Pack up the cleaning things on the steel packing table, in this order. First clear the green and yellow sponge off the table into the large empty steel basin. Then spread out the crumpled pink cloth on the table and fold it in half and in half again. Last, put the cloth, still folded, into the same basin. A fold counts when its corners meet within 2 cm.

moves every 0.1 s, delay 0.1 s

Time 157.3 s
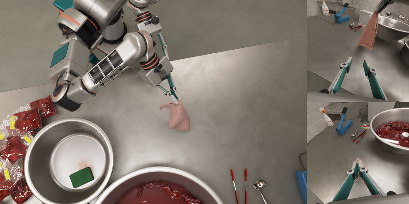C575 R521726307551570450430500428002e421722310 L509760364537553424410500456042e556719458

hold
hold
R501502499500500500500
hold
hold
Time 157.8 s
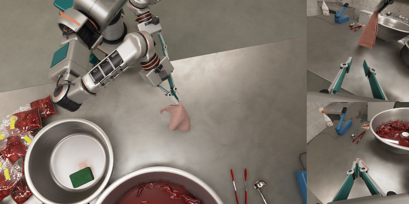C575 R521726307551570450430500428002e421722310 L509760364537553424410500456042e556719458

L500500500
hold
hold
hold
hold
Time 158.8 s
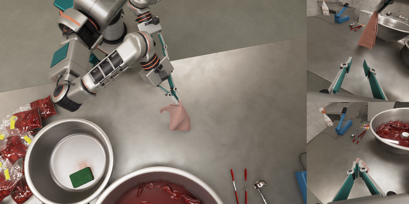C575 R521726307551570450430500428002e421722310 L509760364537553424410500456042e556719458

hold
hold
hold
hold
hold
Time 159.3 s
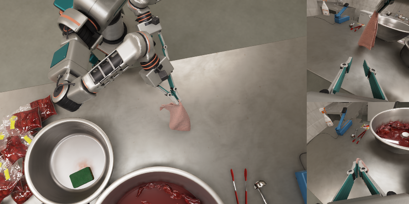C575 R521726307551570450430500428002e421722310 L509760364537553424410500456042e556719458

hold
hold
hold
hold
hold
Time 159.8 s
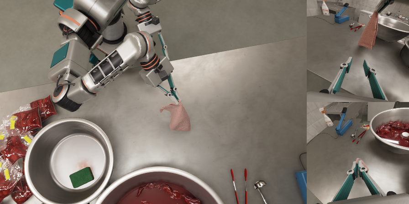C575 R521726307551570450430500428002e421722310 L509760364537553424410500456042e556719458

hold
hold
hold
hold
hold
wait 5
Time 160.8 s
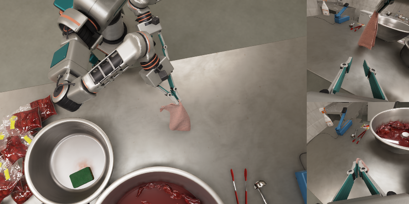C575 R521726307551570450430500428002e421722310 L509760364537553424410500456042e556719458

hold
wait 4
R507496509506506495500
R514491517512511491500
R521488524517516487500
R524487526519518486500
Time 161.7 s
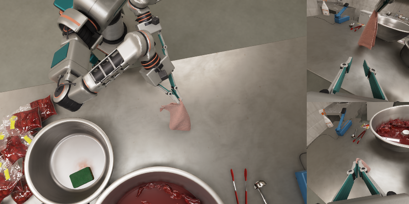C575 R524724310552570452426509433002e425721311 L509760364537553424410500456042e556719458

R525487527520519485500
R525488527520519485500e528490511
R525490528519518485500e524492510
R524494527518517486500
R521499524516514488500e518497507
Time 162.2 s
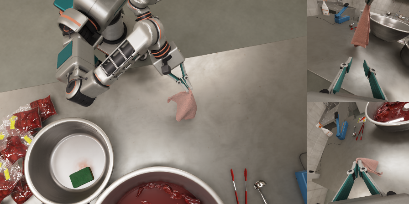C575 R534720321555572457417541462002e436718314 L509760364537553424410500456042e556719458

R519505521514512490500e515500505
R516509518511509492500e513501504
R514513517509508493500
R514516515507506495500
R513516514506506495500
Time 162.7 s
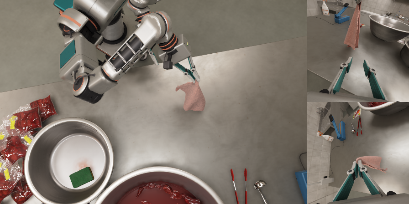C575 R540722328557572460418554479002e442719316 L509760364537553424410500456042e556719458

R509511510
R505506507503502498500
hold
hold
hold
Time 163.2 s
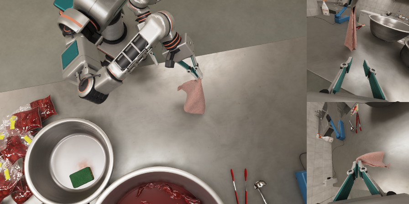C575 R543726331558572461419557485002e444721316 L509760364537553424410500456042e556719458

hold
hold
hold
hold
hold
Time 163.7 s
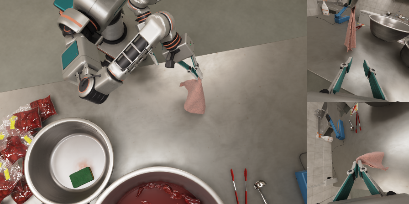C575 R543726331558572461419557485002e444721316 L509760364537553424410500456042e556719458

hold
hold
hold
hold
hold
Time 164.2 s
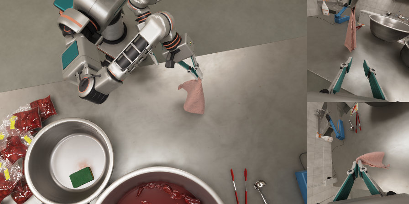C575 R543726331558572461419557485002e444721316 L509760364537553424410500456042e556719458

hold
hold
hold
hold
hold
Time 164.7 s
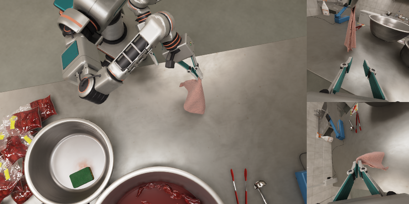C575 R543726331558572461419557485002e444721316 L509760364537553424410500456042e556719458

hold
hold
hold
hold
hold
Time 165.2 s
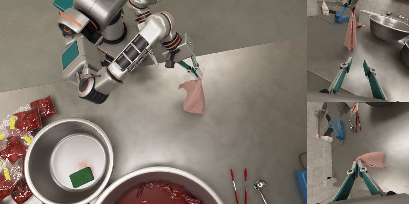C575 R543726331558572461419557485002e444721316 L509760364537553424410500456042e556719458

hold
hold
hold
hold
hold
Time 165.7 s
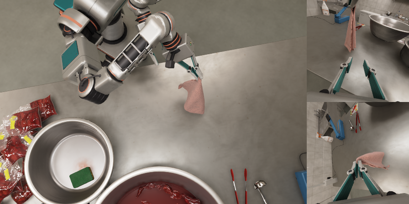C575 R543726331558572461419557485002e444721316 L509760364537553424410500456042e556719458

hold
hold
hold
hold
hold
L520516491498495499487e498492503
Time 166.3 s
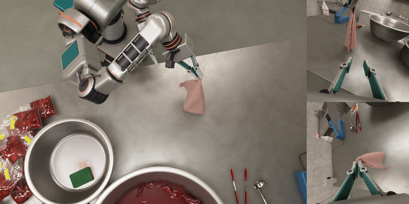C575 R543726331558572461419557485002e444721316 L509760364537553424410500456042e556719458

L540531481496491497477e493486502
L556542473495488497500e489483500
L557543469495489497500e484485494
L549537469496492498500e483488491
L538529470e487497489
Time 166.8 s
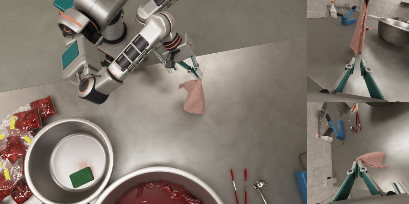C575 R543726331558572461419557485002e444721316 L526773355548548426416500445019e552714457

L523518478
L513510487500499500500
hold
L501501499
hold
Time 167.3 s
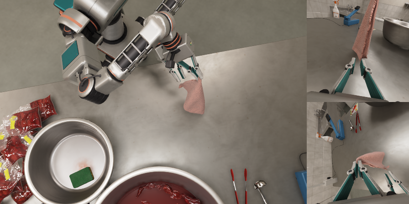C575 R543726331558572461419557485002e444721316 L532778349550547427417500444019e550714455

hold
hold
hold
R500500500
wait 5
Le506510499
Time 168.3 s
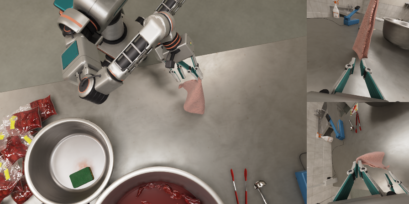C575 R543726331558572461419557485002e444721316 L531778349550547427417500444019e550714455

Le510516499
Le513521499
L498501498
L497501495e498505495
L499502490e494500494
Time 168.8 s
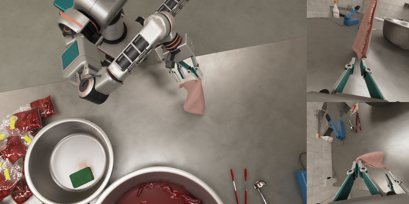C575 R543726331558572461419557485002e444721316 L531778349550547427417500444019e553720455

L504502487e495502494
L509502484
L512501484
L509499488
L505498493500500500481
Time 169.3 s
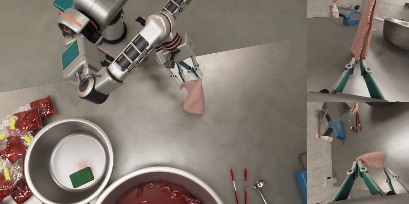C575 R543726331558572461419557485002e444721316 L534779343550547427417500444019e552721453

L502500497
hold
hold
L500500500
hold
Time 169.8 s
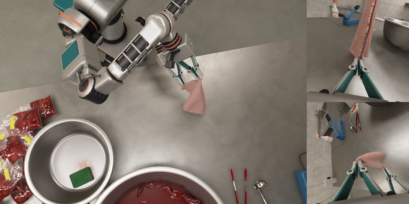C575 R543726331558572461419557485002e444721316 L534779342550547427417500444003e552722452

hold
L500500500
hold
hold
hold
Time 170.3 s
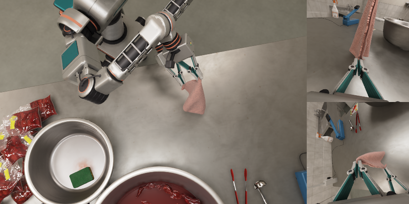C575 R543726331558572461419557485002e444721316 L534779342550547427417500444003e552722452

hold
L500501500
hold
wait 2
L500500501
hold
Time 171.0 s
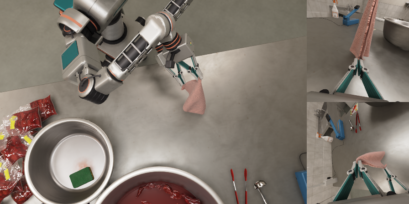C575 R543726331558572461419557485002e444721316 L534779342550547427417500444003e552722452

hold
hold
hold
hold
hold
hold
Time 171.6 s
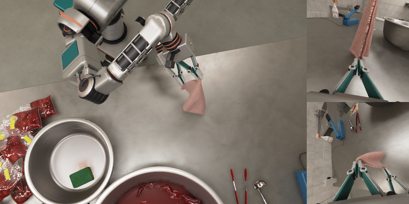C575 R543726331558572461419557485002e444721316 L534779343550547427417500444003e552722453

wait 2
R499496484494493502500 L508491504501502501500e502485511
R499493469489485503500 L515482508503503502500e507480520
R498491455485478505500 L521472511505504503500e512476529
R497492451483475505500 L522467511506504503500
R497495452482474505500 L524464510506504503500
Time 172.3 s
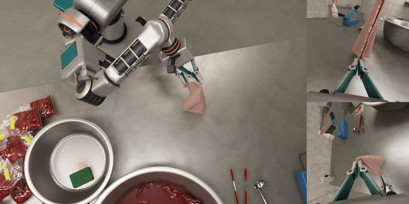C575 R543724322561570463421551467002e438723313 L539774345547550427416500446003e555716460

R498497453482473505500 L525462509506504503500
R498499456482473505500 L525458506505504504500
R497502458481473505500 L524455504505504504500
R497505461481474505500 L524453501506504504500e506492517
R498508464481474505500 L523450498506505503500e502492511
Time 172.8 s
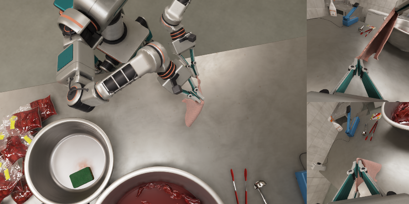C575 R542724305568567470436533431002e430729308 L548758347541558429413500450003e559711469

R499510468482474505500 L523448495506504503500
R499512471482473505500 L522447492505504503500
R500514474482473505500 L522446488505504503500
R500514477482475505500 L519447487505504503500
R500510485487481504500 L514460490
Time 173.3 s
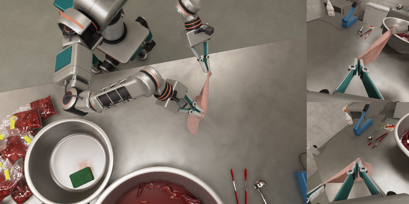C575 R541728293572566479464510407002e425734306 L557738345534565432411500455003e556707469

R500506492
L504491498500501500500
hold
R500500499499500500500 L500499500
hold
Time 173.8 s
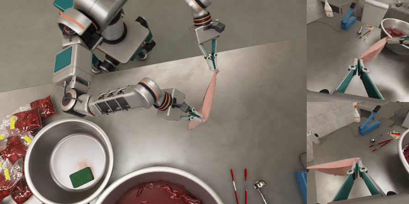C575 R541730290573567483476501403002e425734306 L560730342532567433410500457003e554706467

hold
R500500500
hold
hold
hold
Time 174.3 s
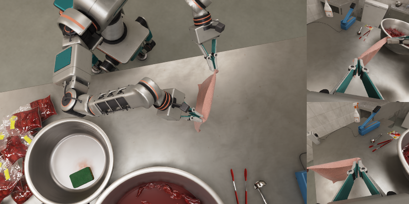C575 R541730290573566482476500403002e425734306 L559730343532567433410500457003e554706467

hold
hold
hold
hold
hold
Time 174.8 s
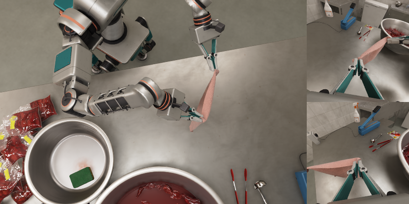C575 R541730290573566482476500403002e425734306 L559730343532567433410500457003e554706467

hold
hold
hold
hold
hold
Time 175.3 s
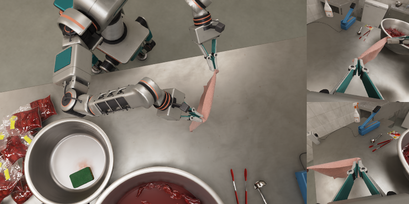C575 R541730290573566482476500403002e425734306 L559730343532567433410500457003e554706467

hold
hold
hold
hold
hold
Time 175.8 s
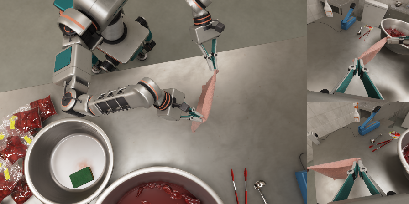C575 R541730290573566482476500403002e425734306 L559730343532567433410500457003e554706467

hold
hold
hold
hold
hold
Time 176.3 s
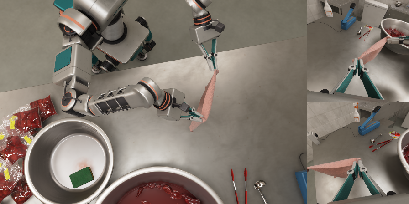C575 R541730290573566482476500403002e425734306 L559730343532567433410500457003e554706467

hold
hold
hold
hold
hold
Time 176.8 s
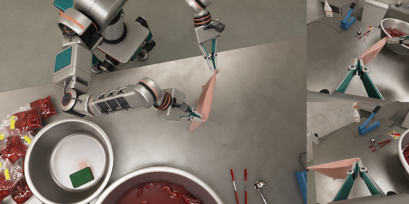C575 R541730290573566482476500403002e425734306 L559730343532567433410500457003e554706467

hold
hold
hold
hold
R493518502500500502500 L494518502502503501500
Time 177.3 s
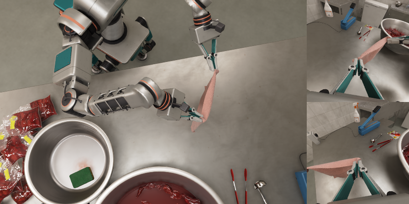C575 R541730290573566482476500403002e425734306 L559730343532567433410500457003e554706467

R486536505501501504500 L486535504504507501500
R477551507501502506500 L477550507505509502500
R472554509502502507500 L472554508507510502500
R467552511502502508500 L466551511508511503500
R463549513503503509500 L461549512509511503500
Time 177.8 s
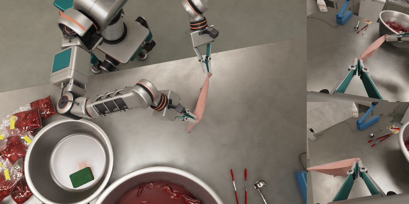C575 R534746293568571481474500404002e416741304 L552746345524572434406501467003e559712468

R461549513503503510500 L459549513510511503500
R460549514503503510500 L458549513510510503500
R458547514503503510500 L457547513510510502500
R457546514504503510500 L456546513510510502500
R457546514504504510500 L456546513510510502500
